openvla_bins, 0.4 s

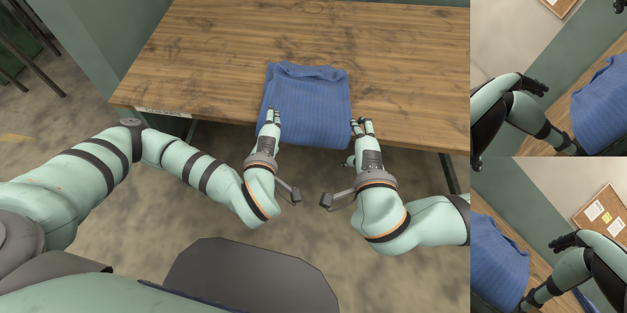R 263 -30 472, 16 -24 96, 11 -96 -26, 81, tips 13 -11 103, 18 89 104, 3 90 105. L 86 -57 496, 16 -24 96, -12 96 26, 81, tips 13 11 103, 18 -89 104, 3 -90 105. Base. Head 14 52. Camera 512, -4 -48 -88

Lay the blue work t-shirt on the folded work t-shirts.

130 138 143 167 133 124 255 128 128 128 128 128 128 128 128 128 129 137 143 166 134 123 255 128 128 128 128 128 128 128 128 128 128 128 128 128 128
